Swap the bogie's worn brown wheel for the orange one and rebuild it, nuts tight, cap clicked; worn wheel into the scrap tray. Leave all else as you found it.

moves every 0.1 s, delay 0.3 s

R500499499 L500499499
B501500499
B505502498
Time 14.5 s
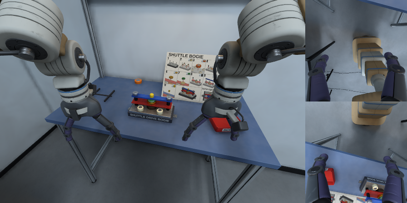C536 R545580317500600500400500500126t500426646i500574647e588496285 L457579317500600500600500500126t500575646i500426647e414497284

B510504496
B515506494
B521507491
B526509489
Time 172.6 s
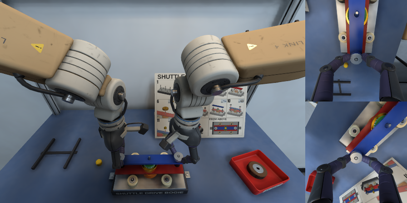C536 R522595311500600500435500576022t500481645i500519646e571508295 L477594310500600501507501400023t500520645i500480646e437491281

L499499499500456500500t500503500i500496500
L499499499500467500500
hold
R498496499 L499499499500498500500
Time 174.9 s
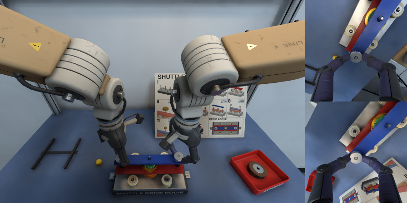C536 R522595311500600500435500576022t500480645i500519646e571508295 L476594310500600500552500415022t500520645i500481646e435493284

L500498499500514500500
hold
hold
Rt500523490i500466482 Lt500477490i500534483
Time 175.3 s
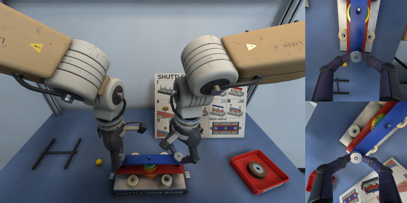C536 R522595311500600500435500576022t500480645i500519646e571508295 L476594310499600500509500400022t500520645i500481646e437491282

Rt500508498i500487496 Lt500492497i500513496
Rt500499500i500501500 Lt500501500i500499500
Rt500497500i500503500 Lt500503500i500497500
Rt500496499i500505500 Lt500504500i500496500
Rt500495499i500507500 Lt500506500i500494500
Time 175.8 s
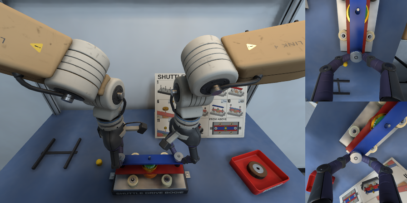C536 R522594311500600500435500576023t500479646i500519646e571508295 L476594310500600500509500400023t500521645i500480646e437491282

Rt500495500
Rt500498500i500503500 Lt500502500i500497500
R500498498 L500498499t500500501
R500492498t500501500 L500493498
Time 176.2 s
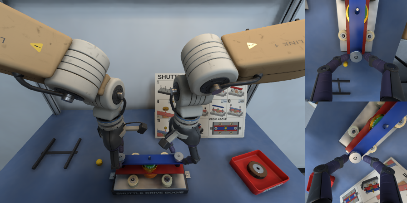C536 R522594311500600500435500576035t500474645i500525646e571507295 L476594310500600500508500400034t500526645i500475646e437491282

R502484498500499500500t500494500i500507500 L499487498500499500500t500497500i500503500
R508476498500495500500t500489500i500511500e507483489 L497482499500494500500t500493498i500512497
R515474497500490500500e512476483 L495481502500487501500t500498500i500503500
R522479496500485500500e518479484 L489485504500483501500t500489497i500514496
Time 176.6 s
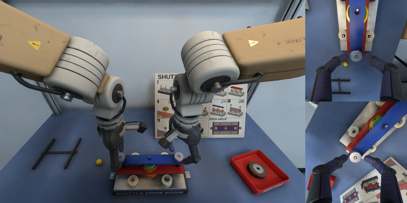C536 R522592311500600500435500576038t500472646i500527646e571507295 L476593310500600500508500400037t500527646i500473646e437490281

R526487496500482500500i500503500 L483489507500481501500t500502501i500496501
R527492496500481500500 L477495509500481502500
R527493496499482499500 L475499510499481502500
R528492496500482499500 L475503509499481502500i500496501e484511511
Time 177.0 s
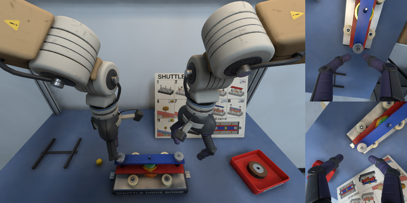C536 R529583310500600501424499565058t500462646i500537646e576498289 L473586312499600500526500404019t500519644i500483644e434488279

R527493495500482500500 L478507509500481501500e482516515
R526493495500482500500 L481514507500481501500e484519517
R527492495500481499500 L483519506499481502500e487522519
R527492496500481499500 L485521505499481502500e489524518
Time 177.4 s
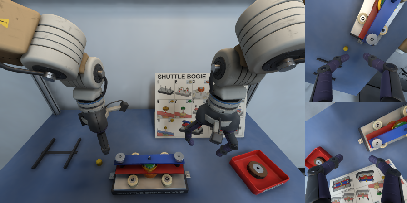C536 R540581309500600501409499542059t500462646i500538647e587496285 L463587316497600498551500414031t500524646i500477646e428489280

R527493496499481499500 L486523505500481501500e490524516
R526493496499482499500 L486524505500481501500e490524515
R524492496500484499500 L486523505499481501500e490525515
R519494496500487500500 L486524505499481501500
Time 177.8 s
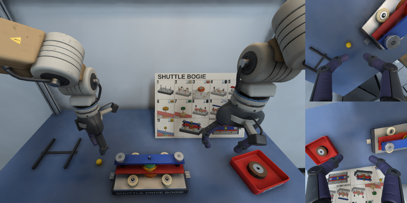C536 R552578308499600501401499516059t500462646i500538647e597494280 L456595319496600496573500432031t500524646i500476646e421498287

R512496497500491500500 L488524504499482501500
R506498498 L493523502500483501500e494523510
R502498499500499499500 L496523501500484501500e494525510
L497519499500490500500e497521508
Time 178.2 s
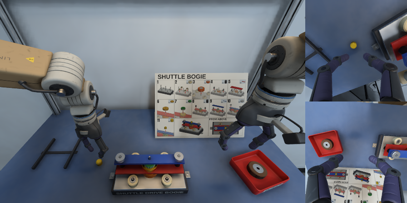C536 R561576307499600500400499495059t500461646i500538647e604494275 L450606321497600493589500454031t500524646i500476646e416508293

L499513499500496500500e499513505
R499499498 L500505499
hold
hold
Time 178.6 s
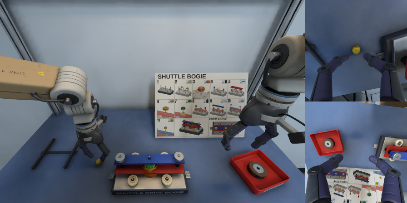C536 R562576307500600500400500493059t500461646i500538647e605494274 L449614322497600492596500471031t500524646i500476646e414516296

hold
L499499499
hold
R501500499
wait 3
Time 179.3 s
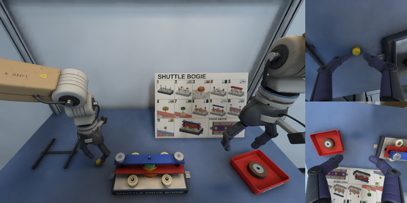C536 R562576306500600500400500493059t500461646i500538647e605494274 L449616322497600492596500471031t500524646i500476646e414518297

L500503499
L501508499t500495500i500504500
L500514499
L500516499t500495500i500504500
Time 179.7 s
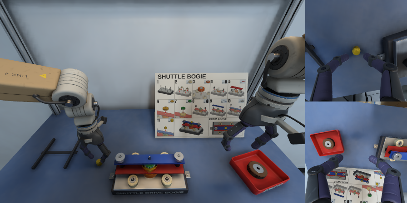C536 R562576307500600500400500493059t500461646i500538647e605494274 L449616322497600492596500471031t500524646i500476646e414518297

L500511499t500495500i500504500
L500503499t500495500i500504500
Lt500495500i500504500
Lt500499500i500501500
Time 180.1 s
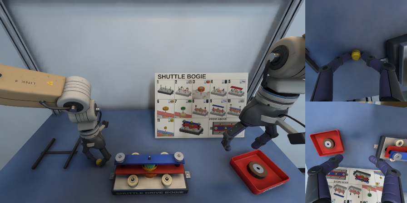C536 R562576307500600500400500493059t500461646i500538647e605494274 L449622322497600492596500471022t500519646i500480646e415521298

Lt500496498i500508497
L499494499t500491496i500515494
L500488499500499500500t500487494i500519492
L502477498500493500500t500488495
L505466497500487500500t500488495i500518493
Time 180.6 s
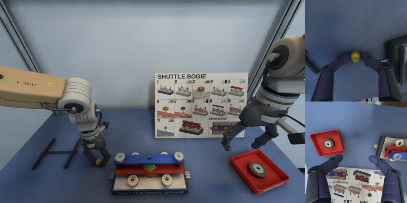C536 R562576307500600500400500493059t500461646i500538647e605494274 L449622322497600492596500471017t500516646i500482647e415522299

L511459496500483500500
L516458495500481500500
L519458495500481500500
L520458494500481500500
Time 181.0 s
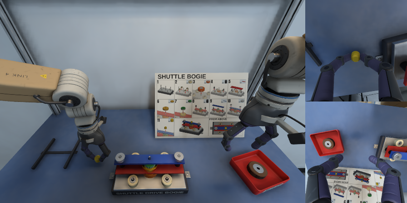C536 R562576307500600500400500493059t500461646i500538647e605494274 L450614322498600492598500480015t500515645i500483646e414517297

L521458494499480500500e514478491
L521460494499480500500e517476489
L524468493500481500500e519481492
L529474492500481500500e521485494
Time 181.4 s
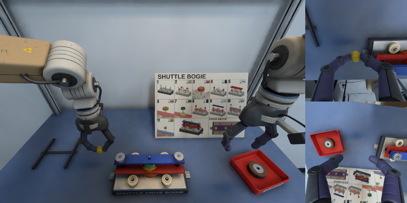C536 R562576307500600500400500493059t500461646i500538647e605494274 L457597320500600492600500507015t500515645i500483646e416509294

L534485491499481499500e525491497
L540492490500480499500
L543497489500480500500
L544498488500481500500
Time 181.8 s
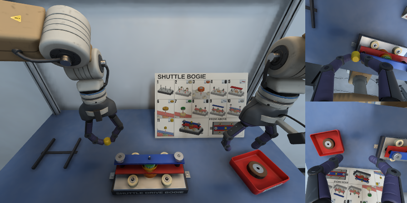C536 R562576307500600500400500493059t500461646i500538647e605494274 L468583318503600493594500534015t500515645i500483646e423501290

L542500489500481499500
L540502489500481499500
L531510491500481499500
L518517494500484499500
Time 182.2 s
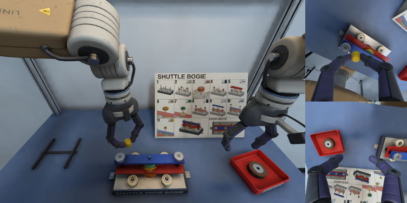C536 R562576307500600500400500493059t500461646i500538647e605494274 L485581314504600493581501559015t500515645i500483646e435500290

L507518497500490499500
L501513498
L499507499
L499501499501500500500
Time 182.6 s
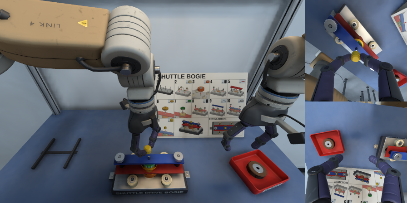C536 R562576307500600500400500493059t500461646i500538647e605494274 L498585311506600494562500578015t500515645i500483646e444505292

hold
hold
L498500499
L498501499
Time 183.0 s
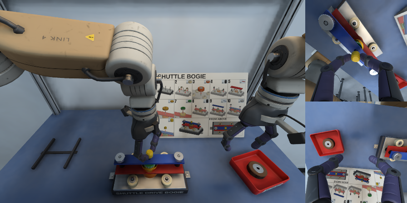C536 R562576307500600500400500493059t500461646i500538647e605494274 L499589311507600495560500580015t500515645i500483646e444508293

L498502499
L499503499
L499505498
L499507498
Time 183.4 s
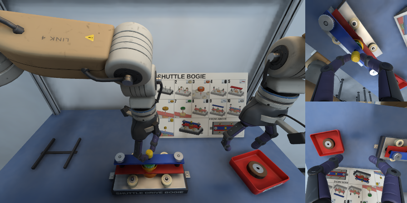C536 R562576307500600500400500493059t500461646i500538647e605494274 L499590311507600495560500580015t500515645i500483646e444508293

L499506499
L499504499t500491497i500514495
L499503499t500497499i500505499
L498502499t500501500i500499500
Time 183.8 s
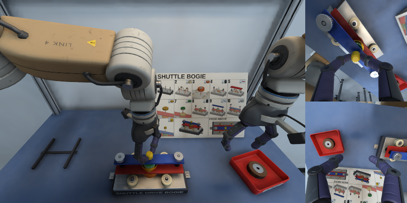C536 R562576307500600500400500493059t500461646i500538647e605494274 L499592311507600495560500580015t500515645i500483646e444509294

Lt500503500i500497500
Lt500505500i500495500
hold
Lt500504500i500498500
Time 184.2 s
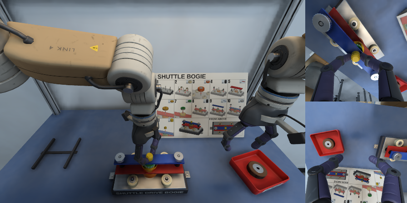C536 R562576307500600500400500493059t500461646i500538647e605494274 L499594311507600495560500580016t500516646i500482646e444510295

L499498498t500503500i500499500
L499493498
L499488498i500499500
L499485498t500501500
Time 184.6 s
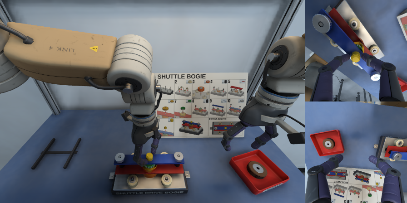C536 R562576307500600500400500493059t500461646i500538647e605494274 L499594311507600495560500580026t500521646i500478646e444511295

L499486497
L499490498
hold
L499499499
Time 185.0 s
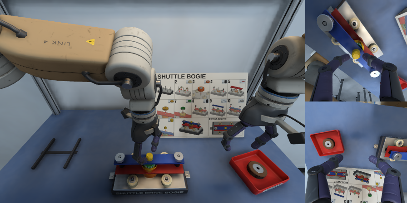C536 R562576307500600500400500493059t500461646i500538647e605494274 L499590311507600495560500580028t500523646i500478646e444508294

Lt500496500i500504500
hold
Lt500496500i500504500
Lt500496500i500504500
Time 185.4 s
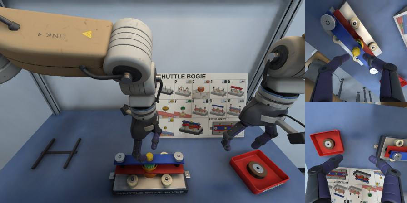C536 R562576307500600500400500493059t500461646i500538647e605494274 L499588310507600495560500580029t500523646i500477646e444507293

Lt500496500i500504500
Lt500496500i500504500
Lt500496500i500504500
Lt500496500i500504500
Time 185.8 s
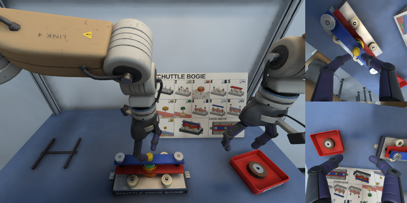C536 R562576307500600500400500493059t500461646i500538647e605494274 L499588310507600495560500580020t500519646i500482646e444507293

Lt500496500i500504500
Lt500496500i500504500
Lt500496500i500504500
Lt500496500i500504500
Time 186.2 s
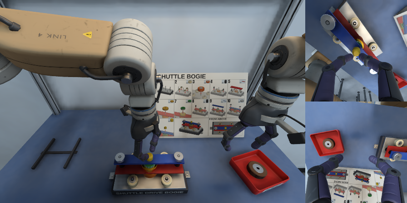C536 R562576307500600500400500493059t500461646i500538647e605494274 L499588310507600495560500580011t500514646i500486646e444507293

Lt500496500i500504500
Lt500496500i500504500
Lt500501500i500501500
L499502499t500496498i500507497
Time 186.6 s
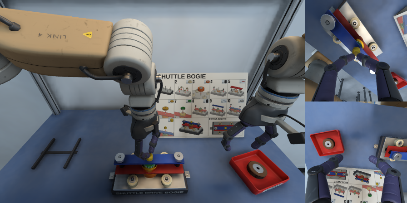C536 R562576307500600500400500493059t500461646i500538647e605494274 L499588310507600495560500580001t500509646i500491646e444507293

L499504499t500491496i500513494
L499506499t500486494i500519490
L499505499t500493497i500510496
L498507498t500495498i500507497
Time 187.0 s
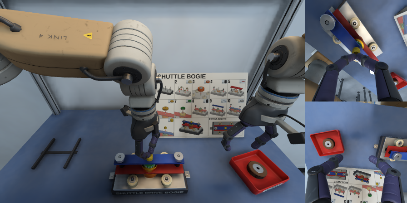C536 R562576307500600500400500493059t500461646i500538647e605494274 L499589310507600495560500580000t500507646i500493646e444507293

L498507498
Li500507498
hold
L498507498
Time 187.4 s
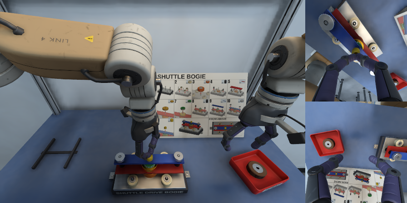C536 R562576307500600500400500493059t500461646i500538647e605494274 L499590311507600496560499580000t500506645i500494645e444508294

hold
L498506498t500496498i500507498
L498500498t500504500i500498500
L497491498t500520501i500481502
L488478498499496500500t500530501i500469502e490485493
L476469498500491500500t500527500i500471501e478476489
L463475497500486500500e465481492
L456484497500483500500e458489495
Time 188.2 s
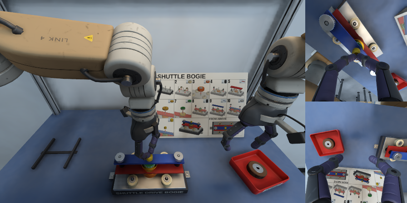C536 R562576307500600500400500493059t500461646i500538647e605494274 L499589310507600495560500580004t500512646i500491645e444508293

L452490498499481500500e455490492
L452491498499481500500e458492489
L453491497500482500500e459496488
L453491497500482500500e460498487
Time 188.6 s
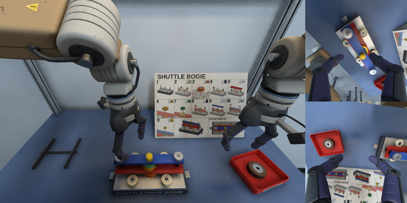C536 R562576307500600500400500493059t500461646i500538647e605494274 L485580310508600497544499590059t500538646i500463647e430500290

L454491498499482501500e466495483
L457491498499483501500e470494481
L468493498500487501500e478497486
L479495498500491500500e486500492
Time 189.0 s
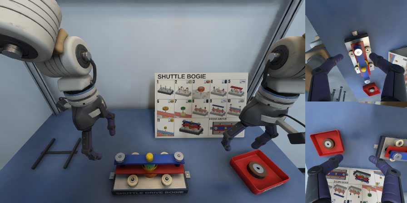C536 R562576307500600500400500493059t500461646i500538647e605494274 L466576310509600499519499598060t500539646i500462647e411498285

L490498499
L497498499
L500498499500500501500
hold
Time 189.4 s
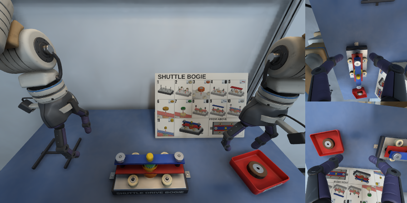C536 R562576307500600500400500493059t500461646i500538647e606494274 L453574310509600501499499600060t500539646i500462647e401496278

hold
hold
hold
hold
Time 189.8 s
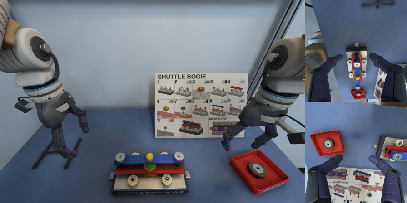C536 R562576307500600500400500493059t500461646i500538647e605494274 L452574310509600500498500600060t500539646i500462647e400496278

hold
hold
hold
hold
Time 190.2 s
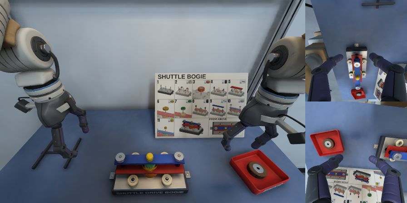C536 R562576307500600500400500493059t500461646i500538647e605494274 L452574310509600500498500600060t500539646i500462647e400496278

hold
hold
hold
hold
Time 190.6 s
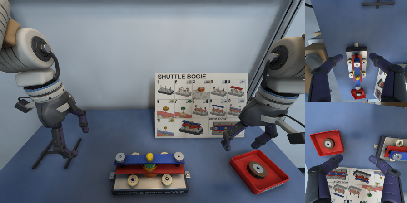C536 R562576307500600500400500493059t500461646i500538647e605494274 L452574310509600500498500600060t500539646i500462647e400496278

done
